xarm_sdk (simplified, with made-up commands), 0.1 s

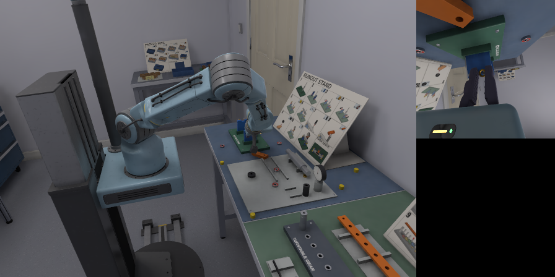R 492 93 74, 2 68 -73, -100 2 -1, 13. Base. Camera 165 -891 611, 13 88 -46, 98 -19 -8
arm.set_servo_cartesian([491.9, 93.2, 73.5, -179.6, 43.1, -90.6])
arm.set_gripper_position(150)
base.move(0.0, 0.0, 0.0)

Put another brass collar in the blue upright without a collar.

arm.set_servo_cartesian([491.3, 98.9, 73.6, -179.8, 42.6, -90.8])
arm.set_gripper_position(70)
